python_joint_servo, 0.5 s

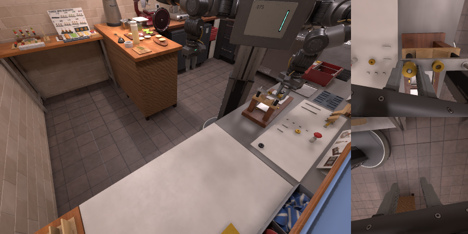R joints 112 53 -112 124 -79 9 96, 432 -350 1182, 0 0 -100, 89 -45 0, 42. L joints 101 22 -118 129 -65 -7 -31, 392 167 1088, 0 0 -100, -70 -71 0, 27. Torso joints 936. Base. Camera 1214 -164 1580, -66 -24 -71, -34 94 0
right.servo_j([1.959, 0.933, -1.953, 2.170, -1.385, 0.150, 1.670])
right.gripper.move(0.042)
left.servo_j([1.765, 0.376, -2.065, 2.246, -1.126, -0.116, -0.549])
left.gripper.move(0.027)
torso.move(0.936)
base.move(0.000, 0.000, 0.000)

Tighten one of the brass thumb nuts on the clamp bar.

right.servo_j([1.961, 0.933, -1.953, 2.169, -1.387, 0.153, 1.669])
left.servo_j([1.776, 0.372, -2.081, 2.244, -1.108, -0.111, -1.723])
left.gripper.move(0.000)
